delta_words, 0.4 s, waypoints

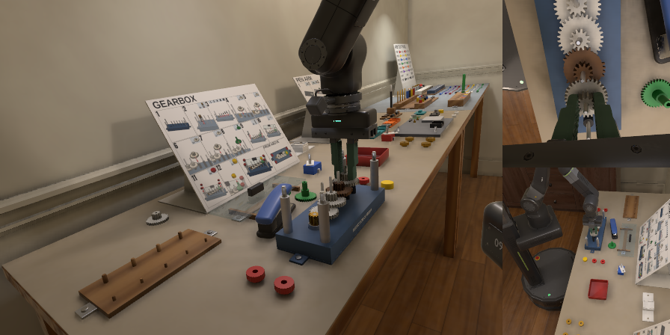R 161 202 583, 0 100 0, -78 0 63, 16. Base. Camera 287, -3 28 96, 99 12 0

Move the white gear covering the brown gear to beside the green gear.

R up 61 away 3 tipaway 0 close 8
